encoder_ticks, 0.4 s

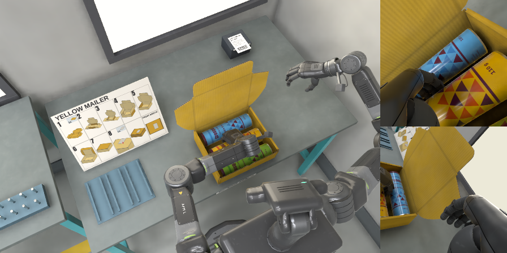R joints 53 78 -27 89 110 -76 -38, 459 -435 1073, 12 13 -98, 70 70 18, 60, tips 15 9 124, 21 84 125, 4 84 126, -12 85 122, -28 87 109. L joints 72 -8 -94 80 34 -86 91, 440 -163 823, -3 1 -100, -100 1 3, 63, tips 15 -6 124, 21 -85 125, 3 -84 126, -13 -85 122, -27 -83 109. Torso joints 287. Base. Camera -20 232 2112, 44 -18 -88, -44 -90 -4
2651,2934,1740,3057,3304,1179,1619,60,15,9,124,21,84,125,4,84,126,-12,85,122,-28,87,109,2862,1954,983,2961,2439,1065,3087,63,15,-6,124,21,-85,125,3,-84,126,-13,-85,122,-27,-83,109,287,0,0,2048

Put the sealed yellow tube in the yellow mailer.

2651,2934,1740,3056,3304,1179,1619,60,15,10,124,21,85,125,4,84,125,-12,85,122,-28,87,109,2862,1955,985,2960,2440,1066,3084,71,15,-3,124,21,-89,125,3,-91,126,-12,-89,122,-27,-91,108,287,0,0,2048
